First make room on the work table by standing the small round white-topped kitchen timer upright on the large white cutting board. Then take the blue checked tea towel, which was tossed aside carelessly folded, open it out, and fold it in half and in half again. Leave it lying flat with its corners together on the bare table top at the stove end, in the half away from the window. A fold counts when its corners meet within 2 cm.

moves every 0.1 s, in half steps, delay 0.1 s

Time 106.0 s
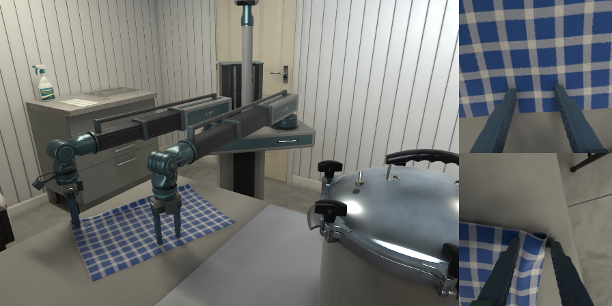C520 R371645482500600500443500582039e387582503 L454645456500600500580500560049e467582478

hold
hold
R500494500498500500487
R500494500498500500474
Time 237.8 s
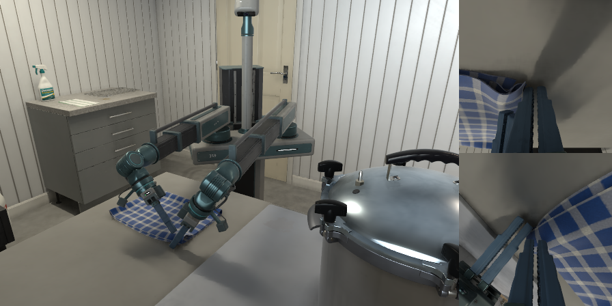C520 R457640458555575464491549587004e432593505 L458646451447584513478501403004e499593467

R502508502505500507500
R510506501503500508500
R512504501503500506500
R516502502
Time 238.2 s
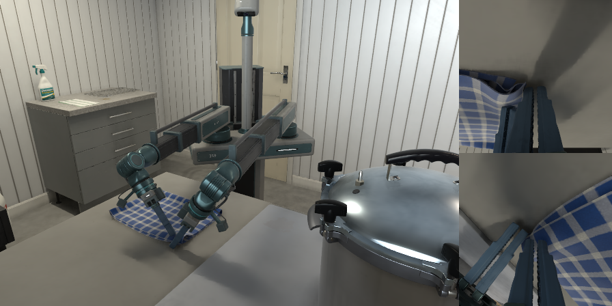C520 R458643458552579466488545588004e435593503 L458646451447584513478501403004e499593467

R518500502502500502500
R518498502
R518496502500500502500
R518496504
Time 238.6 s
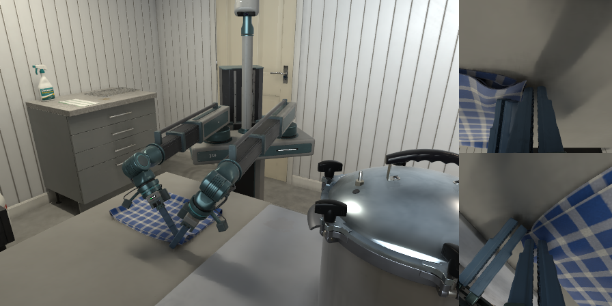C520 R462643458550580467488544589004e438593503 L458646451447584513478501403004e499593467

R520496504
R518498504
R514498504502500502500
R510498501
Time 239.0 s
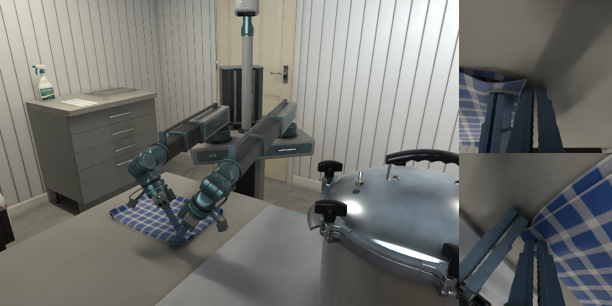C520 R465644459550580467488544589004e442593503 L458646451447584513478501403004e499593467

R508498501
hold
hold
R502496502 L500496502
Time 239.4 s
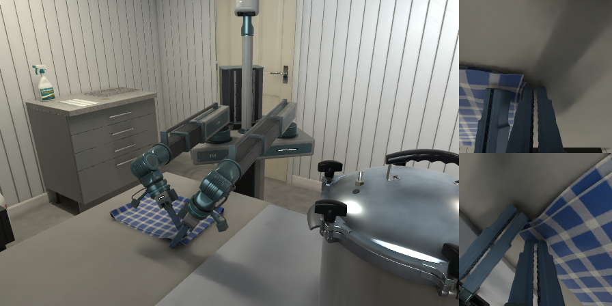C520 R466644459549581468487543589004e443593503 L457646451447584513478501403004e499593467

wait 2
L502494500500500502500
R502494502498498500500 L500492500500500504500
R502490502496496498500 L502488498501500506500
R500486504492496497500 L502484496501500508500
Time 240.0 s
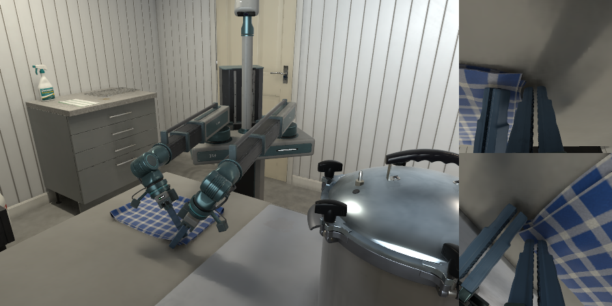C520 R466643459551580468486545588004e442593504 L457645450445582513478500403004e500593466

R495478506487492495500 L504480496501498512500
R493472507481484494500 L508478499503496512500
R489476505478480498500 L512480499503496510500
R484482502477478504500 L514484500501498508500
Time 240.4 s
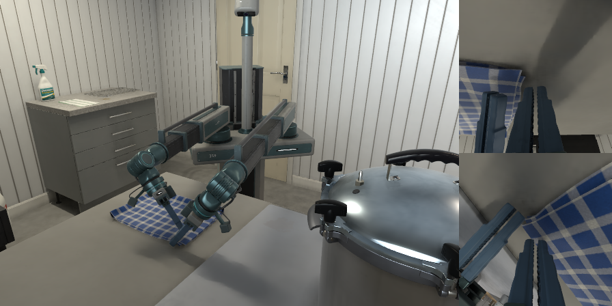C520 R464640460557574463479556580004e438593507 L459642449438577513480500402004e506593465

R482488500479476508500 L514488502
R480494500479474512500 L512492501500500502500
R478496496479474512500 L512494501
R481496492481476512500 L512494501
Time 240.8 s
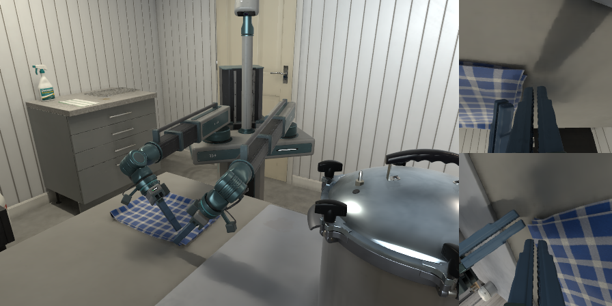C520 R460638459558572462460566564004e433593506 L461641449436576513480500402004e509593465

R482498484483478512500 L510494503
R482498480485482512500
R484500478487484511500 L504496502
R486502480491484511500
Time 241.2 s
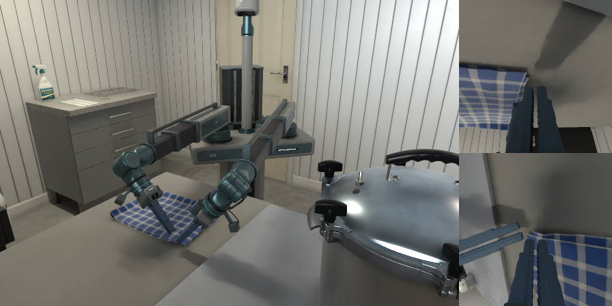C520 R455639455557573463445568549004e429593502 L463641449436576513480500402004e510593466

R489508487497490512500
R493510491501496510500
R498508496503498508500
R500506498503500506500 L502496502
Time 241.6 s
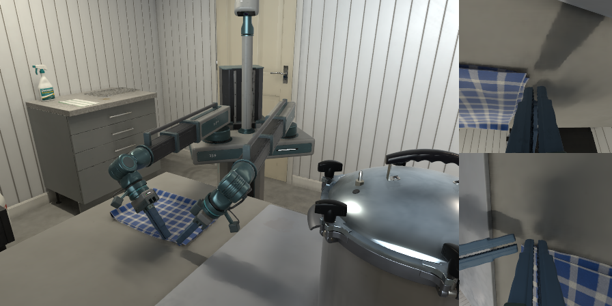C520 R453641452554577465438564545004e429593497 L463641449436576513480500402004e510593466

R500502502
R500498502
hold
hold
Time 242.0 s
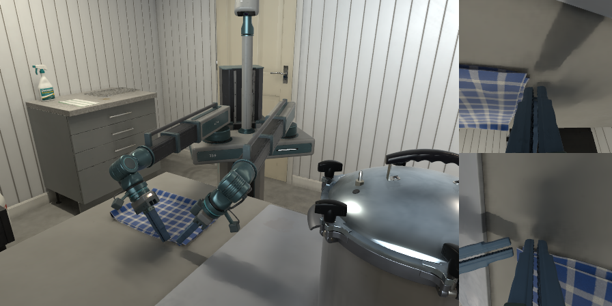C520 R453642452552578466437562546004e430593497 L463641449436576513480500402004e510593466

R504498502500500500500 L509496513
L515496528
R504500500502500502500 L521494543500502500500
R504500500502500504500 L525496551500504500500
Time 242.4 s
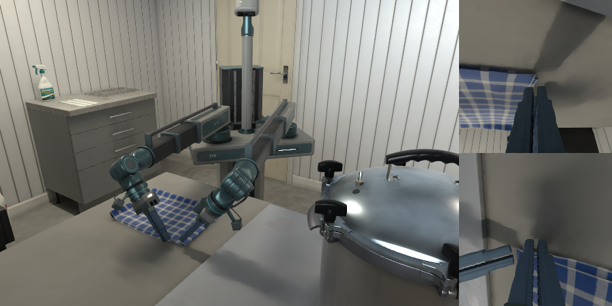C520 R454643452551579467436561547004e431593496 L466641455436576514479500402004e513593471

R506500501502498504500 L526500553500504498500
R504500502502500504500 L524502555498502496500
R502500504502500504500 L519506548499500494500
R502500504502500502500 L516508540499500492500
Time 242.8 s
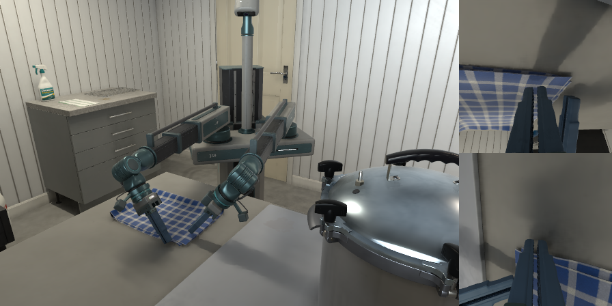C520 R454644452549581468434559547004e432593496 L471642466439578514478500402004e516593482

R502498502502500502500 L510510523497500490500
R502498502 L503510508497502490500
L500506502499502492500
L500504502499500494500
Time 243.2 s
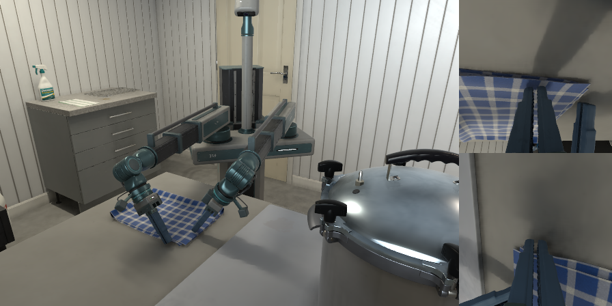C520 R454644452548582468434558548004e433593496 L472645469444582513477500403004e514593485

hold
hold
R502498500
hold
hold
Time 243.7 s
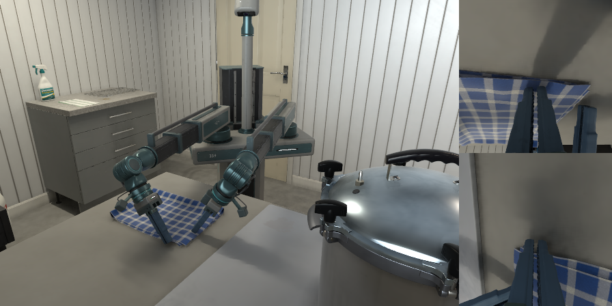C520 R455644452548582469434558548004e433593496 L472645469445583513477500403004e513593485

hold
R500500502502500502500
R500502504504500504500
R502502502
R502498502
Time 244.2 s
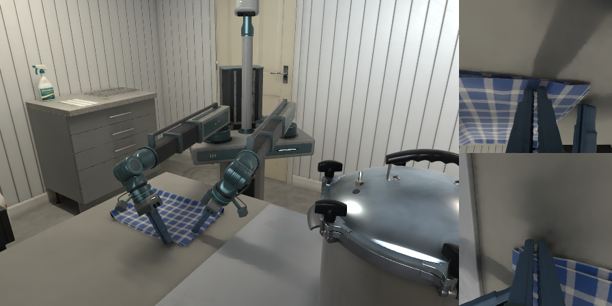C520 R454645452547583470433556549004e434593495 L472645469445583513477500403004e513593485

hold
hold
R502498502500502502500
hold
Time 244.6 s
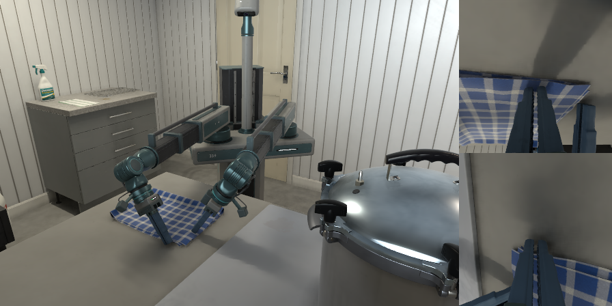C520 R454645452546583469433555549003e434593495 L472645469445583513477500403004e513593485

R506498505
R507498509
R509498513
R512498515
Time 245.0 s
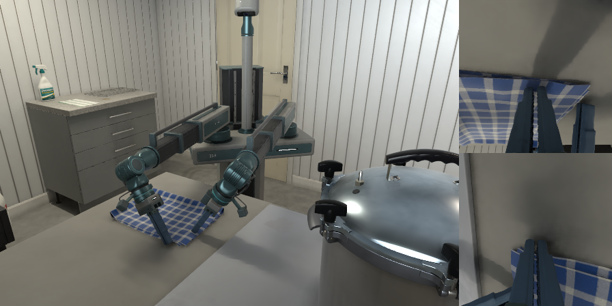C520 R455645453545583468433555549003e435593496 L472645469446583513477500403004e513593485

R512498515
R513498513
hold
R511498509504498498500
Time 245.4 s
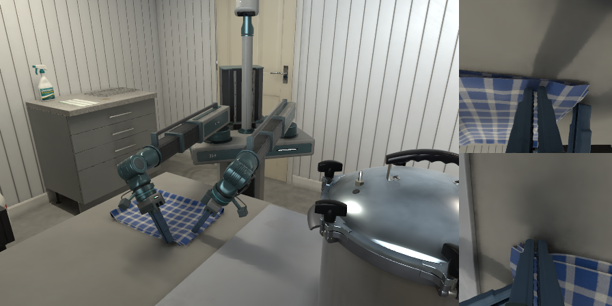C520 R455645454545583468432555549003e435593498 L472645469446583513477500403004e513593485

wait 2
R509496507
R508496505504498496500
R506494501505500494500
R506492497507502493500
R507492495509512489500
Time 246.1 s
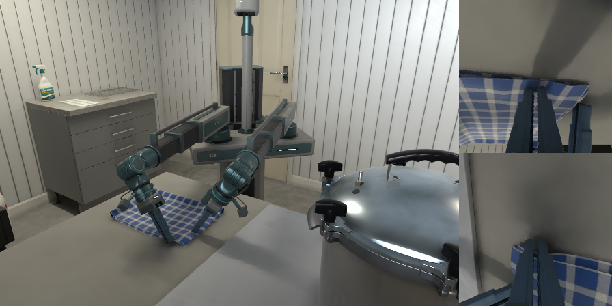C520 R455645454547583469434556550004e434593496 L472645469445583513477500403004e514593485

R502492496513522487500
R502492500516528486500
R502492500518530486500 L502498502
R502494500517530488500
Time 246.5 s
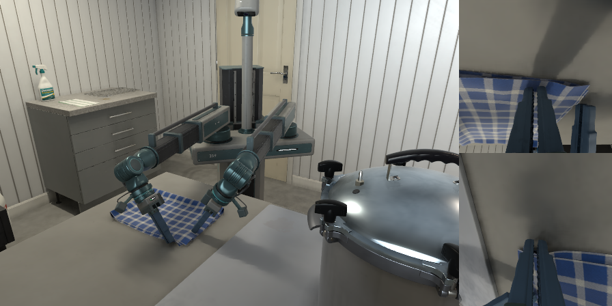C520 R456644453550581470450555566004e433593495 L472645469445583513477500403004e514593485

R502494500517530488500
R502496500517530490500
R502498498519530490500
R502498498519530490500
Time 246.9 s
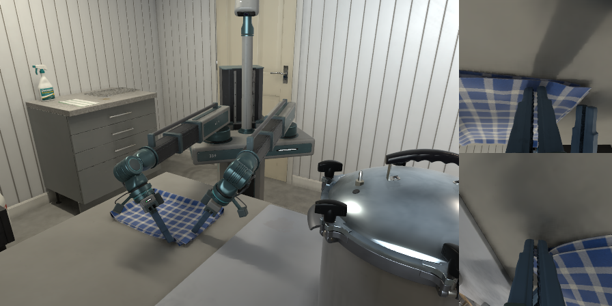C520 R456644452550581469472549583004e433593495 L472645469445583513477500403004e514593485

R502500500519528492500
R502500502515522496500
R504500504510514497500 L500498502
R505500509506508499500
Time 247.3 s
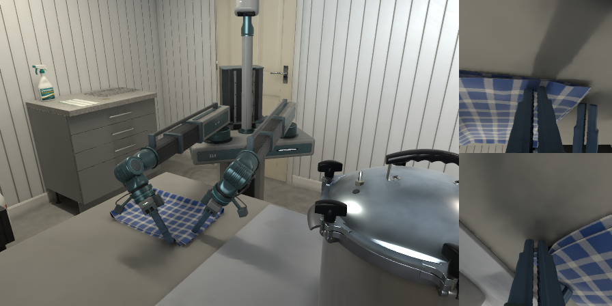C520 R456645452549582470491538592004e434593494 L472645469445583513477500403004e513593485

R507498511
R509498513500500502500
R511498513
R511496513
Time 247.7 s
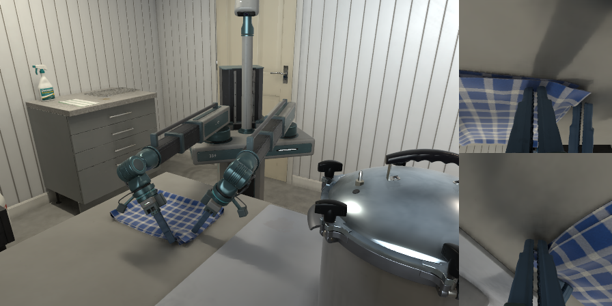C520 R458645454548583471493537593004e436593497 L472645469445583513477500403004e513593485

R509496513
R507496513
R505496511
hold
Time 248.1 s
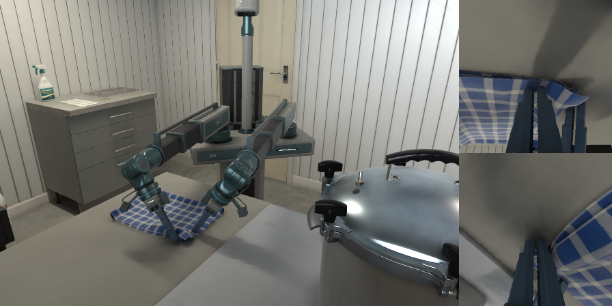C520 R459645457548583471493537593004e438593499 L472645469445583513477500403004e513593485

hold
hold
L502492500502500504500
L502484500501500510500
R502496502 L504476496502500514500
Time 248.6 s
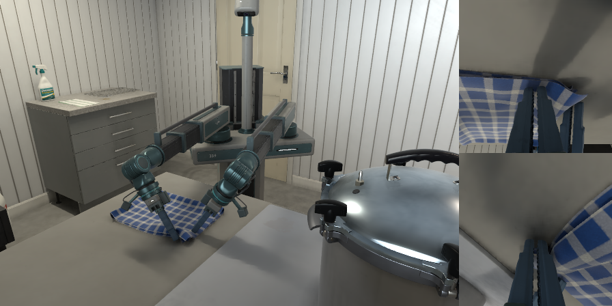C520 R460645457548583471493537593004e438593499 L472644469443581513477500403004e515593484

L505472492504500517500
L506474479504500515500
L506478466503500512500
L500482460501500510500
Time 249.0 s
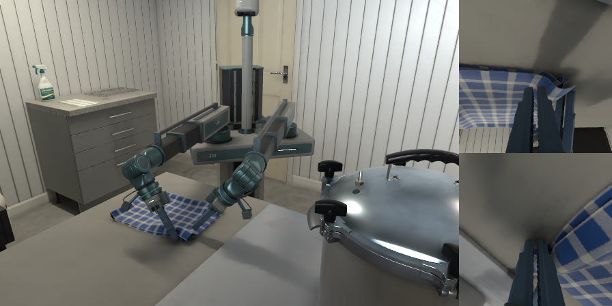C520 R460645457548583471493537593004e438593499 L473639464434574516477500403004e520593479

L496488459
L488492458
L484496460
L485496468
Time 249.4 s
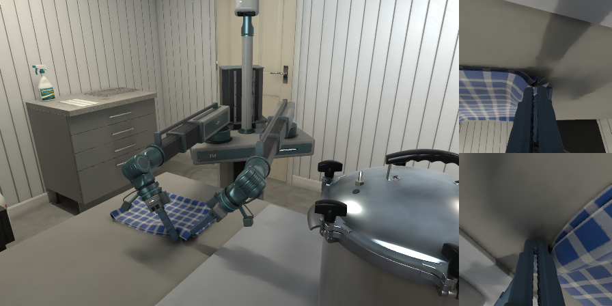C520 R460645457548583471493537593004e438593499 L471638455432572516477500403004e519593469

L490496479
L495496489
hold
hold
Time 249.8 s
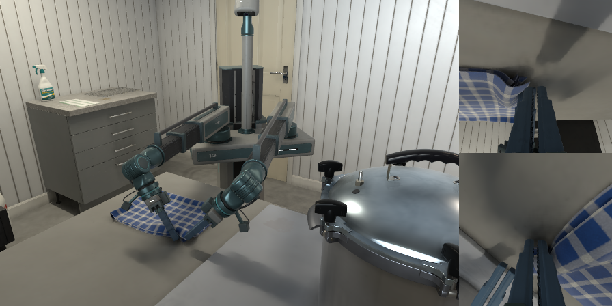C520 R460645457548583471493537593004e438593499 L469639451433572516477500403004e517593466

hold
R502496500502506498500 L497496506
R500496500504512496500 L493496509
R500496500509518495500 L486496515
R498496500511522493500 L482496516
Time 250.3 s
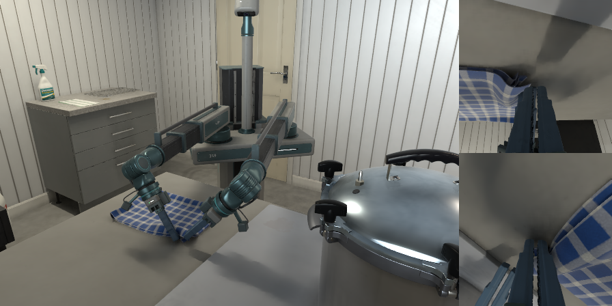C520 R459645457548583470502533594004e438593499 L467639453433572516477500403004e516593467

R498496500511524493500 L484500516498500498500
R500496500513524493500 L489506513499500494500
R500496502511520493500 L491508509499500492500
R500496502509514495500 L495512506497500490500
